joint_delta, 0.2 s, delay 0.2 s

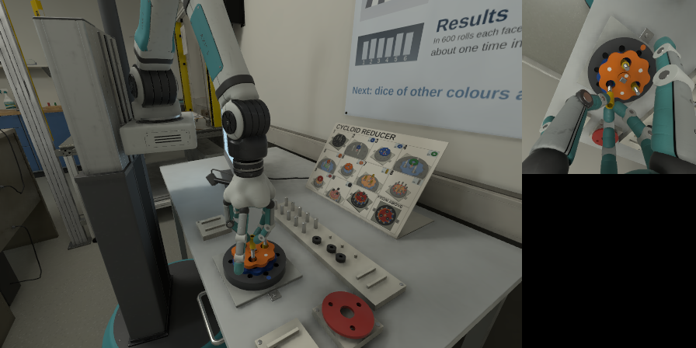R joints 65 33 118 -1 28 -54, 254 -412 120, 0 -1 -100, 99 -17 0, 8, tips 0 -11 146, 95 -31 143, 8 11 146, -7 10 146, -96 -31 142. Torso joints 671. Base. Camera 162 -835 436, 25 90 -37, 96 -28 -3

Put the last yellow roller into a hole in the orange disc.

R500509497500495500492t500515490i500500500m492490492r509489491l500500500 B500500500
